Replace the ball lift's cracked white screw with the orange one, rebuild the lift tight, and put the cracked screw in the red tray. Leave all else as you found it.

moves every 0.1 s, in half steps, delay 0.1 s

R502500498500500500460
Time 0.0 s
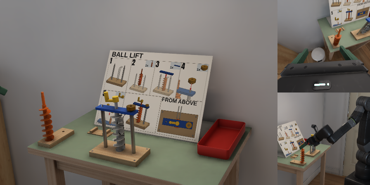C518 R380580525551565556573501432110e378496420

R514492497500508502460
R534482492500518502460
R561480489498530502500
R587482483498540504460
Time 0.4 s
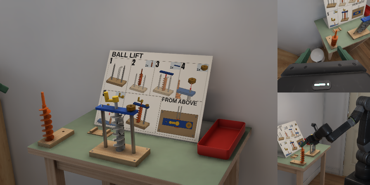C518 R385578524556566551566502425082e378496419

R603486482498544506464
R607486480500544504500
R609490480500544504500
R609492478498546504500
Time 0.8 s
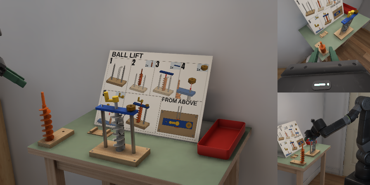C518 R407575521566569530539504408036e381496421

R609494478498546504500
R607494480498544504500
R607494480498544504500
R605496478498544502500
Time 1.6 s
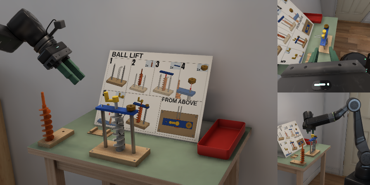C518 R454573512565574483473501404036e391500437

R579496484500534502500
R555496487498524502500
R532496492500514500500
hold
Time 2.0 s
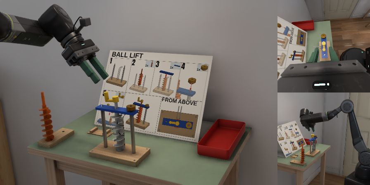C518 R469573509557576468452500412036e399504447

hold
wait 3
R500498496
hold
hold
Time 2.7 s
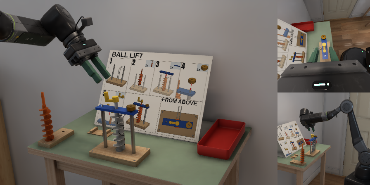C518 R470572509557575468451500413036e399504447

R502500496
R513510489
R525520483
R535528478498498500500
R537532476
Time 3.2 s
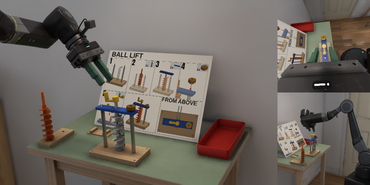C518 R472575507557575468451500413036e401505447

R529534480
R517532487
R508530492
R502524496
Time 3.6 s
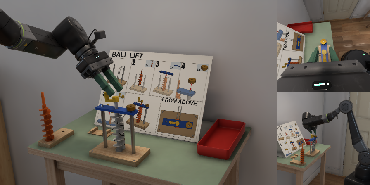C518 R479583503558575468452499412036e404505448

R498514498
R498504498
hold
R500498498502500500464
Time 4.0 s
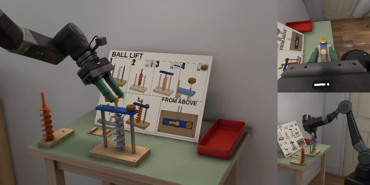C518 R479586503558575468452499412036e404506449

hold
R500498498500500500500
hold
hold
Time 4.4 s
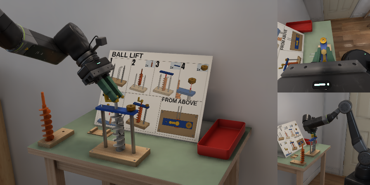C518 R479586503558575468452500412017e404506449

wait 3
R500496498502500504500
R500494498504500508500
R500494496504500508500
R498494496504500508500
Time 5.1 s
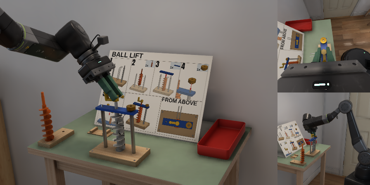C518 R479586503555578470452500412017e404506448

R498484498504500508500
R500474498504500506500
R500468498502500504500
R498470496
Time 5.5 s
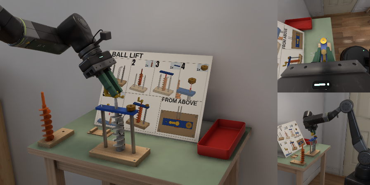C518 R479582503551581472452500412017e404505446

R498482498
R500494498
hold
hold
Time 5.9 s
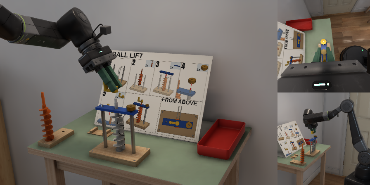C518 R479579503550582472452499412017e404504445

R480504493500488500500
R459514490500476500500
R435524485502466500500
R421536486502460500500
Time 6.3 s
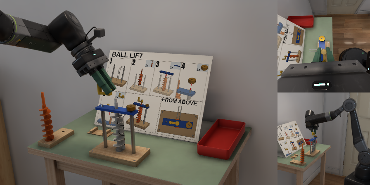C518 R473581502554581478463499407017e401502441

R418542496500454500500
R425548514500450502500
R446552547500448502500
R470556576500450502500
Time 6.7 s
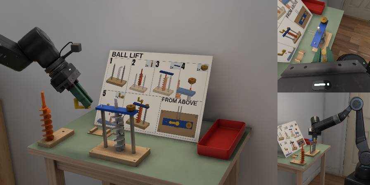C518 R456591504558581499498500400017e393498431

R484570581500450502500
R490580571502448500500
R493588552502446500500
R494592538502448500500
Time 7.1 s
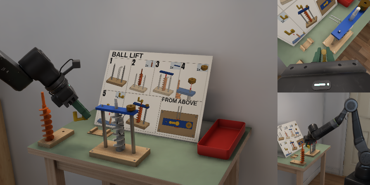C518 R453607520554582520537499407017e395501441

R495586524502456500500
R497576512502464500500
R498556504502476502500
R500540500500488502500
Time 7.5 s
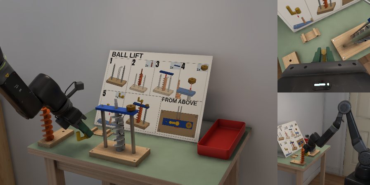C518 R451626525545581536563499423017e402506451

R502528498
R502520498
R502510498
hold
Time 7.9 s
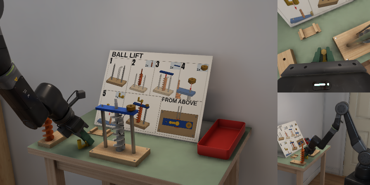C518 R451631525544582538566499425017e406509454

hold
R500498498500500500519
hold
hold
hold
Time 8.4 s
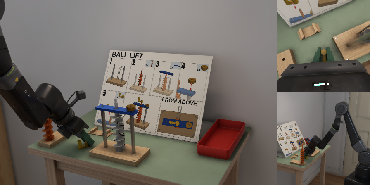C518 R451632525544582538566499425017e406509455

hold
hold
hold
hold
R502482498504512502508
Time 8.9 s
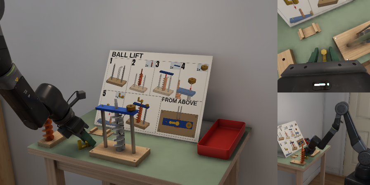C518 R451631525544582538566499425036e406509455

R502462498506526506500
R502446496509538510500
R502438494511546511500
R502432492511552513500
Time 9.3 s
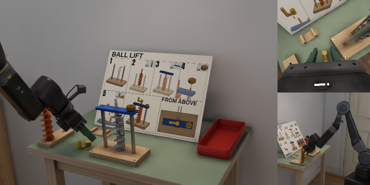C518 R452624525547582533551506414044e401507452

R503430490511556513500
R505430490511556513500
R507432490511556513500
R509434487511556513500
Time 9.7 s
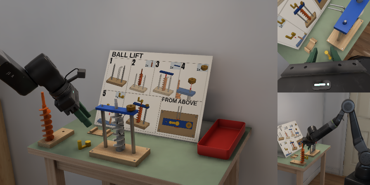C518 R453610523549585521512517402044e396503445

R511438485511556513500
R513442485511556513500
R515444485511556513500
R517448483511556513500
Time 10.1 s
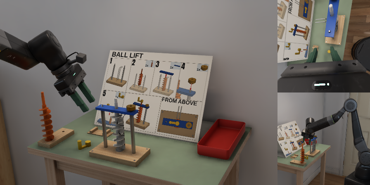C518 R455596521546588508468524408044e396502441

R521452481511556513500
R525456479511556513500
R529462476511554513500
R535468474513554513500
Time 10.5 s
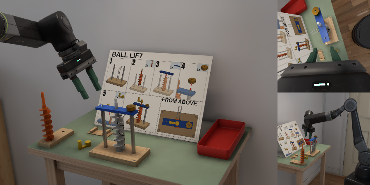C518 R459585517537593498431526433044e398502440

R541474472513556513500
R546484467511556513500
R552492463511554513500
R556498461511554513500
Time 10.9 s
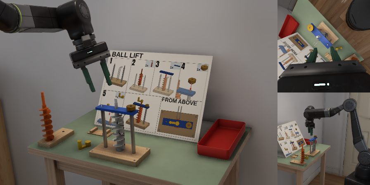C518 R468580511525597493407522471044e403502441

R556502461511554513500
R554506465511556513500
R550508467511556513500
R544516470511552513500
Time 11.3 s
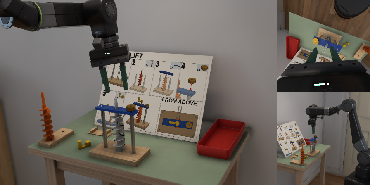C518 R481581503511599494402512514044e411504441

R535520476511548511500
R521520485508538508500
R510520493506524506500
R502512498502512502500
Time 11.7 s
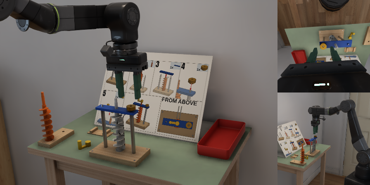C518 R489585498501600499412502548044e418506441

R498502498500504500500
hold
hold
R498512500
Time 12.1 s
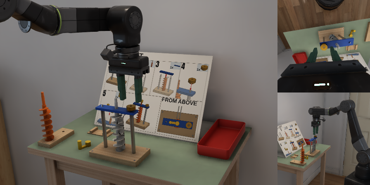C518 R489587498500600500415500553044e419506441

R498524500
R498528498
R498522498500508500500
R498512498500546500500
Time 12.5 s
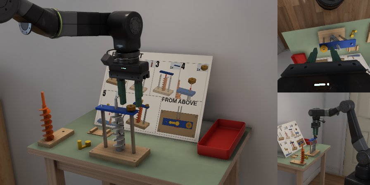C518 R489591498500600500415500553044e419507441

R500502500500586500500
R500498500500604500500
R498498498500608500500
R498498498502608500500
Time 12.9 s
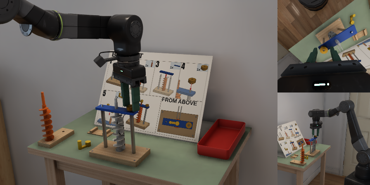C518 R489593498500600500455500589044e420507442

R498498498502600500500
R498500498500562500500
hold
R500498500500502500500
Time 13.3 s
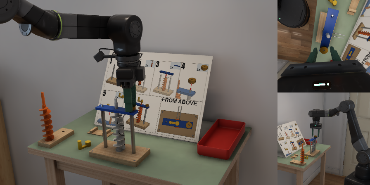C518 R489593498500600500521500598044e420507442

R500498498500500500460
R498498498500500500460
R498498498500500500460
R498498498500500500471
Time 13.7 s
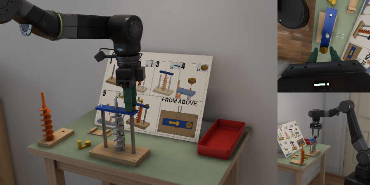C518 R489593498500600500523500597029e420507442

hold
hold
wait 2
R498498498500456500500
R498498498500410500500
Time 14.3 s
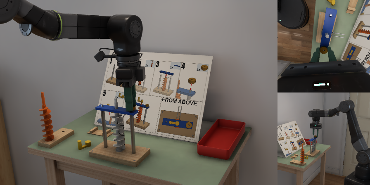C518 R489593498500600500518500598026e420507442

R500498498500396500500
R500498498500396500500
R500498498500396500500
R500498498500396500500
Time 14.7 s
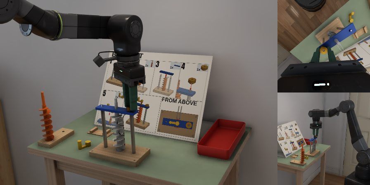C518 R489593498500600500443500582025e420507442

R500498498500394500500
R500498498500394498500
R500498498500396498500
R498498498500396500500
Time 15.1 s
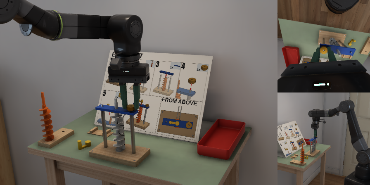C518 R489593498500600500401500516025e420507442

R498498498500396500500
R498500498500396498500
R500500498500394498500
R500500498500394500500
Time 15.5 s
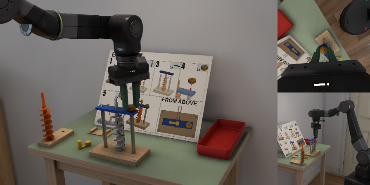C518 R489592498500600500419500441025e420507442

R500500498500396500500
R498500498500396500500
R498500498500396500500
R498500498500396500500
